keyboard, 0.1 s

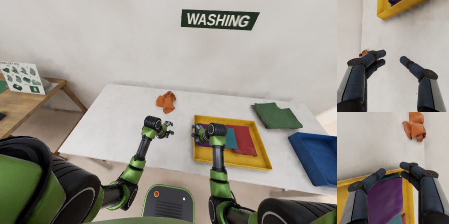R 187 735 400, -28 67 69, 10 -69 72, 31, tips 0 -24 145, 12 23 146, -12 24 147. L 13 736 422, 46 66 59, -9 69 -71, 30, tips 0 24 145, 12 -23 146, -12 -24 147. Base. Head 8 52. Camera 861, 0 79 61, 100 0 0

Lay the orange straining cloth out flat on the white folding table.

B 3 8 -0.1
